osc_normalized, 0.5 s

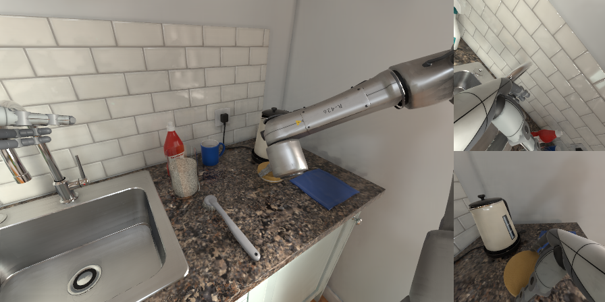R 516 -468 97, 67 -3 -74, -8 -100 -3, 63, tips 10 -3 135, 16 104 136, 7 47 71, -11 45 62. L 618 62 334, 46 -85 -26, -79 -52 33, 104, tips 9 10 133, 25 -112 135, 7 -113 135, -11 -113 131. Camera 132 -48 467, 75 -45 -48, -52 -86 0

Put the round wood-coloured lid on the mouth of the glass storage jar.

[0.324, 0.550, 0.367, -0.005, -0.011, 0.354, 0.07, 0.000, 0.000, 0.000, 0.000, 0.000, 0.000, 0.000, 0.006, -0.012, 0.000, 0.003, -0.006, 0.003, 0.005, -0.002, 0.000, 0.000, 0.000, -1.00, 0.000, 0.000, 0.000, 0.000, 0.000, 0.000, 0.000, 0.000, 0.000, 0.000, 0.000, 0.000]
